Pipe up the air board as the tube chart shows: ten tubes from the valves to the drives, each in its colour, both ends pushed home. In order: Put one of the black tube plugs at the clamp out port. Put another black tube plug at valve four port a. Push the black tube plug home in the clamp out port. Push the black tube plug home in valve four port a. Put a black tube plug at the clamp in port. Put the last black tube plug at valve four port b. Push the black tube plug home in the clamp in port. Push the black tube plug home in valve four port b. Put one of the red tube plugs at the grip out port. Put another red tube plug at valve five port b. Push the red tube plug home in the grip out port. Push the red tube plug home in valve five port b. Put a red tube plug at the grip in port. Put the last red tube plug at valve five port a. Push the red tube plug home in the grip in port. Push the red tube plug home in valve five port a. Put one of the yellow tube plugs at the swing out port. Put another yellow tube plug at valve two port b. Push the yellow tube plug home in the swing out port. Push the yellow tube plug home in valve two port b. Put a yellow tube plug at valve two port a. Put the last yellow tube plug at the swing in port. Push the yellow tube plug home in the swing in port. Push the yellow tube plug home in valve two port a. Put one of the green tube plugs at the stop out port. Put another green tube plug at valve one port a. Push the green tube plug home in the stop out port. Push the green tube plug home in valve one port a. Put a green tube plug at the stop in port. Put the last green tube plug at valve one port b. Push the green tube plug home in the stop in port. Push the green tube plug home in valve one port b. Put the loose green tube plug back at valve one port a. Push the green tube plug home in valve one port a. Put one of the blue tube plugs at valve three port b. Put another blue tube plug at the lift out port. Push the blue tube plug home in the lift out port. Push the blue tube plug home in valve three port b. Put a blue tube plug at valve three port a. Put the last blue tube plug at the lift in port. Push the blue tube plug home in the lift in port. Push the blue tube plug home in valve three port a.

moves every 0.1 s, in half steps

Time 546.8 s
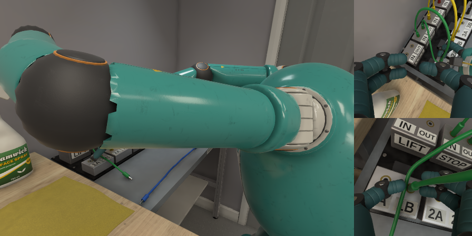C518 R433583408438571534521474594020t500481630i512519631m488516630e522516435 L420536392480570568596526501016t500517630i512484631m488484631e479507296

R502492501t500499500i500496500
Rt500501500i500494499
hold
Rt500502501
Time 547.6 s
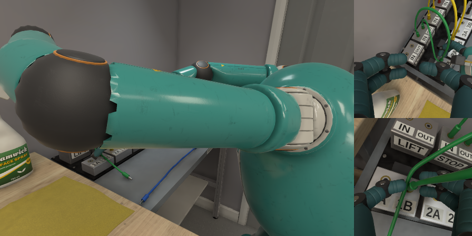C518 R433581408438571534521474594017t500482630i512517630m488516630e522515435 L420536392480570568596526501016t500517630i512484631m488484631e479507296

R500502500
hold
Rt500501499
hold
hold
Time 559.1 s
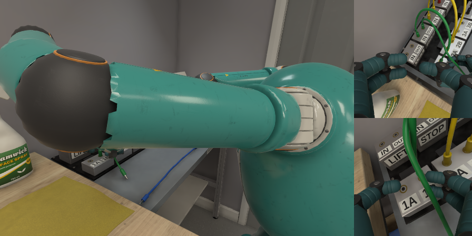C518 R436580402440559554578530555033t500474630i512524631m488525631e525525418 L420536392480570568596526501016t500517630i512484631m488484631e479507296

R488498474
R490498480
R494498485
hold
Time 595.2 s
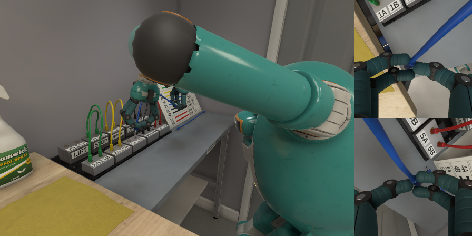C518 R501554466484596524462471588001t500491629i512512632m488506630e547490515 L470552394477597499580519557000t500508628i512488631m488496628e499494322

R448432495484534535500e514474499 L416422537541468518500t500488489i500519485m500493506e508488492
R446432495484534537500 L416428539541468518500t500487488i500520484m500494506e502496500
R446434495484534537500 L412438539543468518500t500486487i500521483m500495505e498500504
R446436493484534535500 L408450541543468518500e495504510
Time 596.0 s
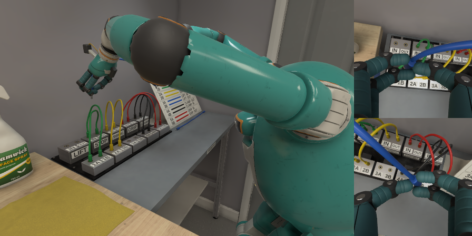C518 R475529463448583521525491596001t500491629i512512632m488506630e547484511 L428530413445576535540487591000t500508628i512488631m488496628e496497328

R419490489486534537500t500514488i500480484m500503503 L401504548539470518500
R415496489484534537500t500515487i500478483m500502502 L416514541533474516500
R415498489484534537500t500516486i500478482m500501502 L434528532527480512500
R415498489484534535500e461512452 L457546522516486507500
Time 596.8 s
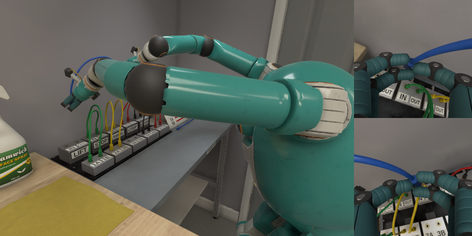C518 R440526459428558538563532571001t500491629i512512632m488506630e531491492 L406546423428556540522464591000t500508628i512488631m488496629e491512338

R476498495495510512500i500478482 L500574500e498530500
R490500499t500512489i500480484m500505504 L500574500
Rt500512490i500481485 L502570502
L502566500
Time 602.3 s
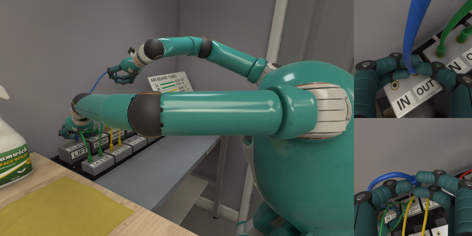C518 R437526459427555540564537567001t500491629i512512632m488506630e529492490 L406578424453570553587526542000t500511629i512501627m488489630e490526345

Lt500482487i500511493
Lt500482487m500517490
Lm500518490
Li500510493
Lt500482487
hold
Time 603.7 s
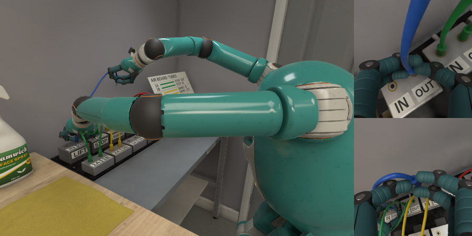C518 R437526459427555540564537567001t500491629i512512632m488506630e529492490 L406580424452570554587527542000t500509629i512504628m488488630e490527346

L500530496
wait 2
L502524494t500485489i500507495m500518492
L502520494t500493495i500497499m500510496
L502514494t500504500i500486502m500500499
L502508494t500508502i500484503m500496501
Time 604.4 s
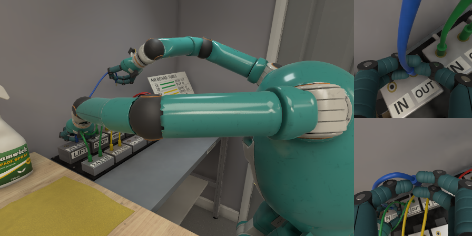C518 R437527459427555540564537567001t500491629i512512632m488506630e529492490 L405580424453570554587527542000t500509628i512500627m488488630e490527346

L502502494t500509502i500483503m500496501
L500492496t500508501i500482503m500496501
L502488496t500505500i500486502m500498500
L506482494t500503500i500496501
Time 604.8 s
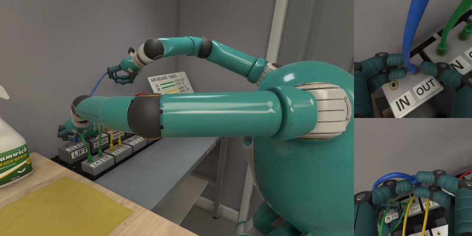C518 R437526459427555540564537567001t500491629i512512632m488506630e529492490 L406579423453570553587526542019t500519630i512481631m488483631e490526345

L509476485i500502500m500501500
L511468477i500505500
L512458467
L510450463t500499500
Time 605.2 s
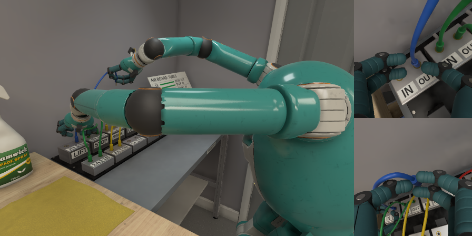C518 R437526459427555540564537567001t500491629i512512632m488506630e529492490 L408572419453570553587527542019t500520630i512483631m488484631e490522338

L504442464t500498500
L500440468
L499448474t500498500
L499464482
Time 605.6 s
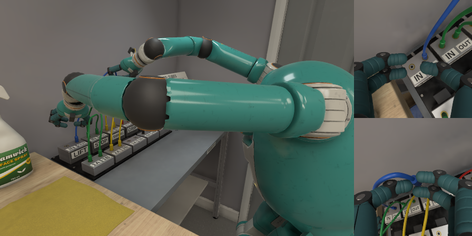C518 R437526459427555540564537567001t500491629i512512632m488506630e529492490 L408560412453570553587527542017t500518630i512484631m488484631e492516332

L499480490
hold
hold
hold
hold
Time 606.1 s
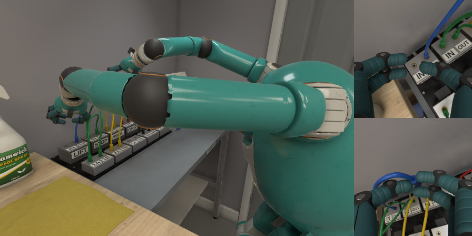C518 R437526459427555540564537567001t500491629i512512632m488506630e529492490 L408557411453570554587526542016t500518630i512484631m488484631e492515331

R508506496500500498500 L500492500
R516512491498500496500 L500482498
R529520484496500494500 L502466496e502476498
R541528480496500492500 L504454496
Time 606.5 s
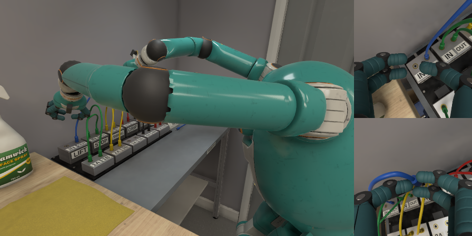C518 R441530456429558539565536567001t500491629i512512632m488506630e530492490 L408552410453570553587527542016t500518630i512484631m488484631e492512330

R551540475495500490500 L508438494
R555550473495500490500 L513430489
R553560473495500490500 L521434487
R549564473495500490500 L529440484
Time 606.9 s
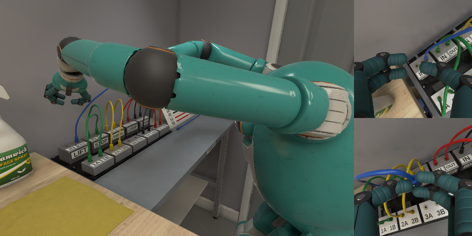C518 R453541450433564537568533566001t500491629i512512632m488506630e529494492 L412538408453570554587526542016t500518630i512484631m488484631e494505328

R541570478 L535452484
R533572482498498496500e490526497 L535462484
R523576487498498496500e490528495 L527476488
R516576491 L518484493
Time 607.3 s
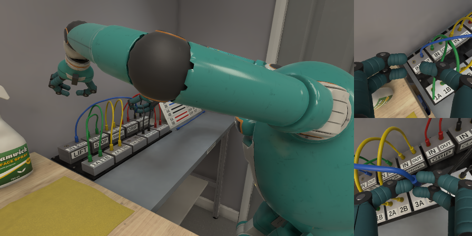C518 R459555447434566536568532566001t500491629i512512632m488506630e527500491 L418531405453570553587527542016t500518630i512484631m488484631e497500321

R506570496 L508492498
R498566500
R488556505
R484546509
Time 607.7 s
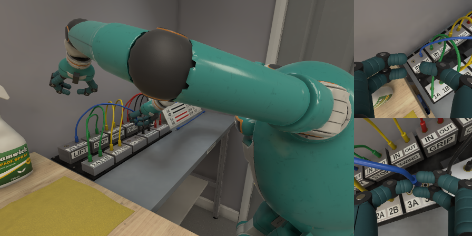C518 R458570447434566536568532566001t500491629i512512632m488506630e525508490 L419530405453570553587526542016t500518630i512484631m488484631e498500320

R481532511 L500500500
R483524511
R486514509
R490510505t500511491i500480484
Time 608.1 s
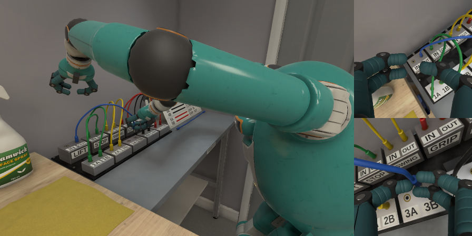C518 R455574449434566536568532566001t500491629i512512632m488506630e525512491 L419530405453570553587526542016t500518630i512484631m488484631e498500320

hold
hold
hold
R504506500500500498500
R508512498
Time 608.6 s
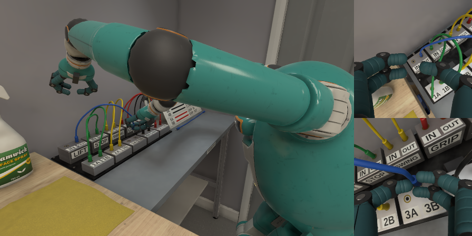C518 R455575449435567536568532566001t500491629i512512632m488506630e525513490 L419530405453570554587526542016t500518630i512484631m488484631e498500320

R510518497
R510522497500500498500
R506520498
R502516498
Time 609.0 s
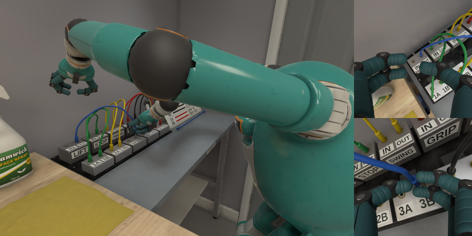C518 R457579449436568536569531566001t500491629i512512632m488506630e524515490 L419530405453570553587526542016t500518630i512484631m488484631e498500320

R500514500
R500512500
R500510500
R498512500t500513490i500479483m500504504 L500500500
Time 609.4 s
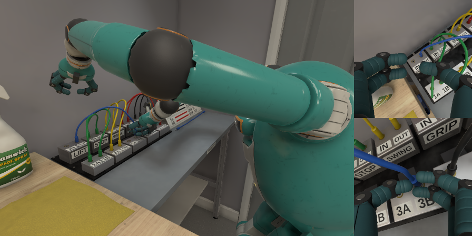C518 R457581448436567536569531566001t500491629i512512632m488506630e524516490 L419530405453570554587526542016t500518630i512484631m488484631e498500320

R500514500t500514488i500478481m500503503
R500516500t500516487i500477481m500501503
R500514500
R500510500i500478482m500502503
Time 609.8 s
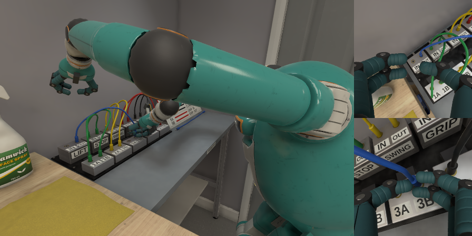C518 R457583449435567536569531566001t500491629i512512631m488506629e524517490 L419530405453570554587526542016t500518630i512484631m488484631e498500320

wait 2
R500508500t500512491i500483489
R500506500t500504497i500493496m500500501
R500504500502498498500t500499500i500501500m500501500
R500504500504498496500t500498500i500502500m500502500
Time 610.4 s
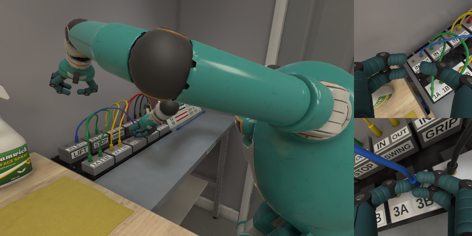C518 R457583448436568536569529566002t500490629i512513631m488506629e524517490 L419530405453570553587526542016t500518630i512484631m488484631e498500320

R500500502511492489500t500496500i500503500m500504500
R500494502521484481500t500495500i500504500m500505500
R500490502529476474500t500493500i500505499m500508501
R498490504534472470500i500502499m500508501
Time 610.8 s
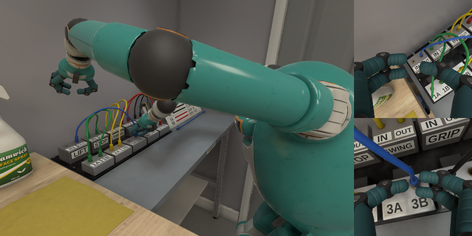C518 R457582449440570539563512576011t500485629i512516631m488510629e523514487 L419530405453570553587526542016t500518630i512484631m488484631e498500320

R496492504538470470500t500497501m500507502
R496496502538470472500i500499500m500503501
R496498502531476478500
R498498500521484487500t500506500i500496500m500496500
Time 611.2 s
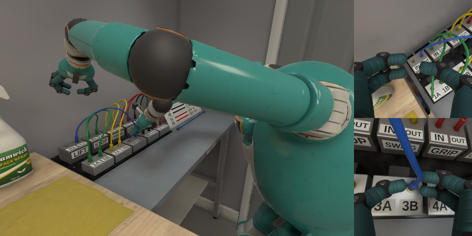C518 R456581450446571546543477587017t500482630i512517631m488516631e522510482 L419530405453570553587526542016t500518630i512484631m488484631e498500320

R498500498512492493500i500495500m500495500
Ri500495500m500495500
Rt500504500i500495500m500495500
Ri500495500m500495500
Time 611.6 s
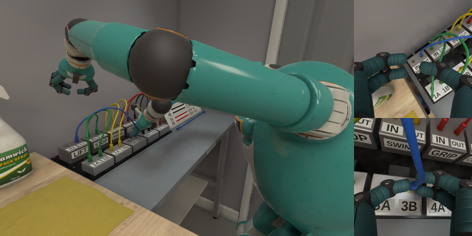C518 R456581449446570547541473587007t500488630i512512631m488512631e522510480 L419530405453570553587526542016t500518630i512484631m488484631e498500320

Rt500498500i500495500m500500499
Rt500498499i500494500m500500499
Ri500494499
Ri500494499
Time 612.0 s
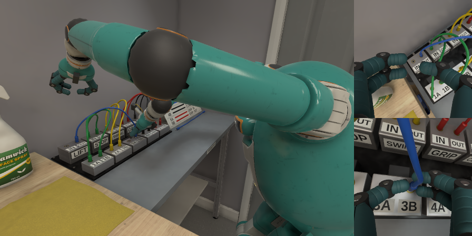C518 R456581449446570547541473587005t500486630i512506631m488511630e522510480 L419530405453570553587526542016t500518630i512484631m488484631e498500320

R500504498i500494499
R500508498t500501500i500499500
R500512498t500508496i500495496m500494497
R500514500t500514491i500491493m500489494
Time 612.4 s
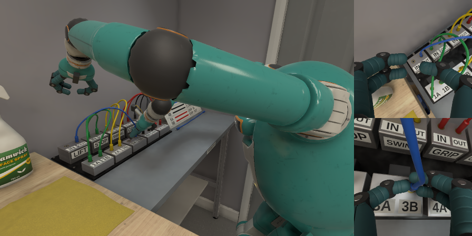C518 R456582449446570547541473587002t500488629i512503630m488512630e522510480 L419530405453570553587526542016t500518630i512484631m488484631e498500320

R500516500t500518487i500486490m500484491
R502520500
R502524500t500516489i500490494m500482490
R504528502t500516490
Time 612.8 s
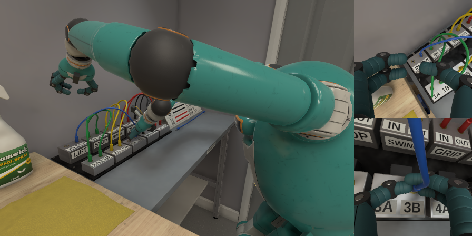C518 R455583449446570547541474587000t500491627i512497626m488514631e521512479 L419530405453570554587526542016t500518630i512484631m488484631e498500320

R504530502
R504532502
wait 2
Rm500481490
R506518502t500510494i500498498m500485493
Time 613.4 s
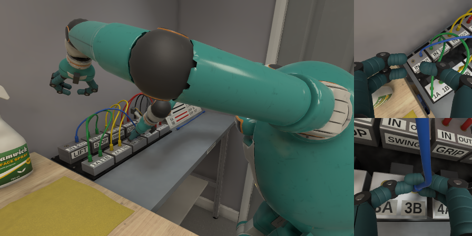C518 R455585449446570547541474587000t500492627i512497627m488514631e521513479 L419530405453570554587526542016t500518630i512484631m488484631e498500320

R506516502t500499500i500510502m500494497
R504512502t500492503i500517504m500501500 L500498500
R504506502t500490503i500519504m500502500 L514498497496500498500
R504500502t500492503i500520505e502490500 L532498492490500497500
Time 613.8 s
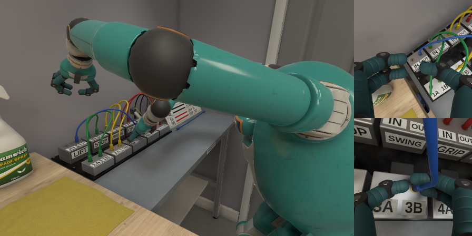C518 R455585449447571547541473587007t500486629i512504627m488517631e521513479 L420530404453571553587526542016t500518630i512484631m488484631e498499320

R506492502t500496501i500519505 L557496485482500493500
R508486500i500515503 L581498477473500491500
R512478493i500505501 L601508472467500488500
R517472489500498500500i500497500 L608522468463500486500e521462483
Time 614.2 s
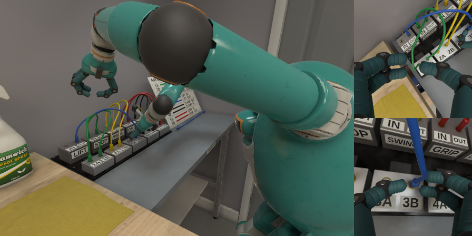C518 R458581448446570547541473587020t500482630i512523631m488516631e522510479 L440531399459584536589528536016t500518630i512484631m488484631e502493315

R527464486500496494500t500501500i500494499 L608538470461500484500
R537458490501492488500i500494499 L605554472461500484500
R548456499505484480500 L599572472459500484500
R555454509506476472500 L595582475459500482500
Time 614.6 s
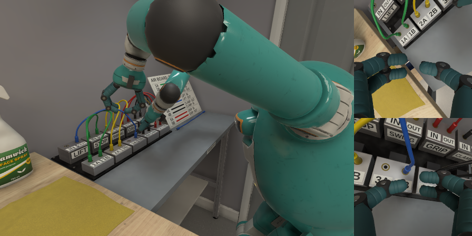C518 R467572446450575543529468590016t500483630i512517631m488516631e524502482 L462544392468594510592528528016t500518630i512484631m488484631e504489315

R561458521508470463500 L593588477459500482500e486498531
R564468528508468457500 L593588477461500484500
R568484530507466456500 L593586477461500484500
R572502532507464455500 L591588477461500484500
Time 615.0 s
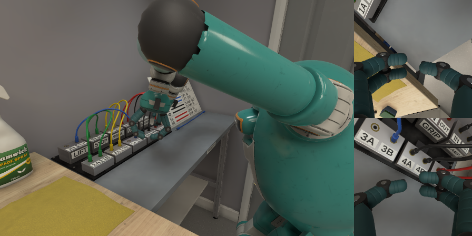C518 R482567452464586536494459591016t500483630i512516631m488516631e530493493 L482562386479596482595524520016t500518630i512484631m488484631e501490322

R574510534508464457500 L581578479465500486500
R574516534510466457500 L569564482471500488500e479518553
R576520534509466455500 L551548485477500491500e485514545
R576520534509466455500 L531530490486500495500e490512529
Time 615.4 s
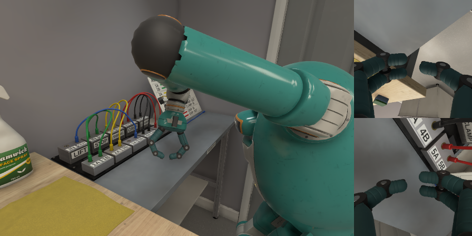C518 R498570459483592534458462582016t500483630i512516631m488516631e535493502 L496574382486592464597521515016t500518630i512484631m488484631e496494333

R576518532508466457500 L514512497e497504514
R576524532508466457500
R566520528508470461500 L500502500
R553516523506474468500
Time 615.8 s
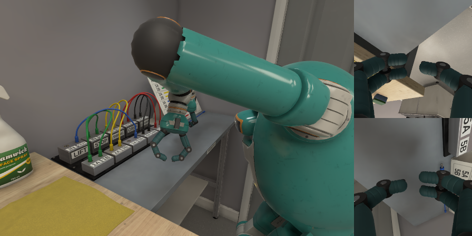C518 R514574465501593537430474566016t500483630i512516631m488516631e539494508 L497576382487592463597520515016t500518630i512484631m488484631e495495335

R539510518505482478500 L500500500
R527508510503488486500
R514504505502494492500
hold
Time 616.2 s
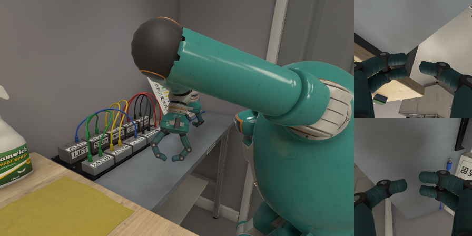C518 R519575468507592539422480560016t500483630i512516631m488516631e539496509 L497575382487592463597520515016t500518630i512484631m488484631e495495335

R498500500
hold
hold
hold
B500500497
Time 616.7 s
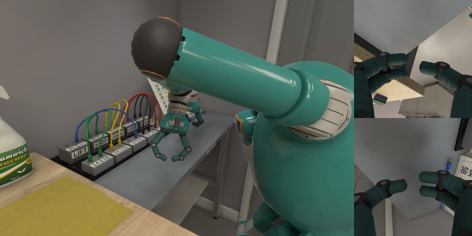C518 R519575468507592539423480560016t500483630i512516631m488516631e539496509 L497575382487592463597520515016t500518630i512484631m488484631e495495335

B500500489
B500500477
B500501465
B500501454
